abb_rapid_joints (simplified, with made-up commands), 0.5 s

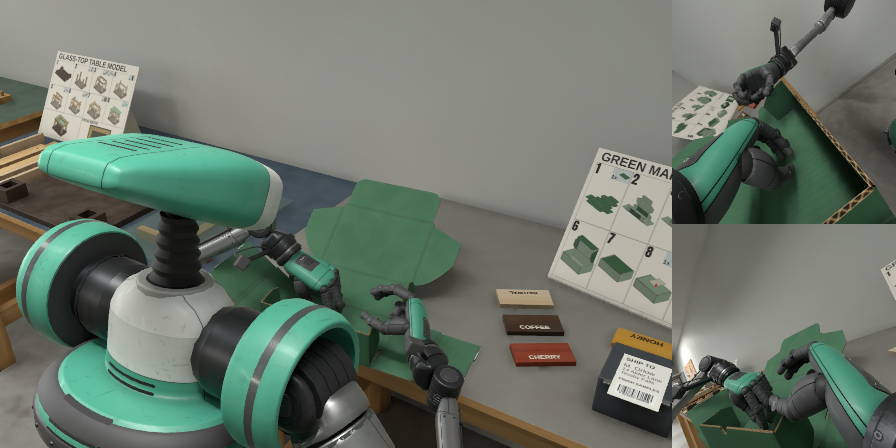R joints 3 46 -10 123 141 -24 -35, 460 -86 899, 8 98 -16, 87 1 49, 32, tips 16 24 125, 24 70 126, 6 70 125, -10 40 66, -21 39 60. L joints 49 38 -37 112 83 -73 -40, 466 32 821, 6 -21 -98, -3 98 -21, 10, tips 15 -35 124, 24 -60 125, 7 -59 125, -10 -40 66, -21 -39 59. Torso joints 154. Base. Camera -417 -610 1629, 72 50 -48, 56 -83 -2
T_ROB_R: MoveAbsJ [2.5,45.6,-9.8,123.2,140.6,-23.9,-35.4], v10, fine, tool0;
T_ROB_R: g_MoveTo 31.5;
T_ROB_R: Set_thumb [16.0,23.7,124.6];
T_ROB_R: Set_index [23.5,70.0,125.6];
T_ROB_R: Set_middle [5.9,70.4,125.2];
T_ROB_R: Set_ring [-9.6,40.1,66.4];
T_ROB_R: Set_little [-20.9,39.1,59.6];
T_ROB_L: MoveAbsJ [49.4,37.6,-37.2,112.2,83.0,-72.9,-40.1], v10, fine, tool0;
T_ROB_L: g_MoveTo 9.8;
T_ROB_L: Set_thumb [15.1,-34.7,124.5];
T_ROB_L: Set_index [23.5,-59.5,125.1];
T_ROB_L: Set_middle [6.7,-59.5,125.0];
T_ROB_L: Set_ring [-9.6,-39.9,65.7];
T_ROB_L: Set_little [-21.2,-39.3,59.4];
Set_torso [154.3];
Set_base [0.0,0.0,0.0];

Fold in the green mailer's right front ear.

T_ROB_R: MoveAbsJ [6.6,41.9,-12.4,119.0,136.7,-24.2,-33.9], v50, fine, tool0;
T_ROB_R: g_MoveTo 32.1;
T_ROB_R: Set_thumb [13.1,22.7,123.6];
T_ROB_R: Set_index [23.5,69.9,125.6];
T_ROB_R: Set_middle [6.0,70.3,125.2];
T_ROB_R: Set_ring [-9.6,40.2,66.8];
T_ROB_R: Set_little [-20.7,39.1,59.6];
T_ROB_L: MoveAbsJ [48.9,37.4,-37.5,111.4,83.0,-72.6,-40.9], v10, fine, tool0;
T_ROB_L: g_MoveTo 20.2;
T_ROB_L: Set_thumb [14.2,-23.9,126.1];
T_ROB_L: Set_index [23.5,-59.6,125.1];
T_ROB_L: Set_ring [-9.6,-39.9,65.8];
T_ROB_L: Set_little [-21.0,-39.3,59.5];
Set_base [-0.1,0.0,0.0];
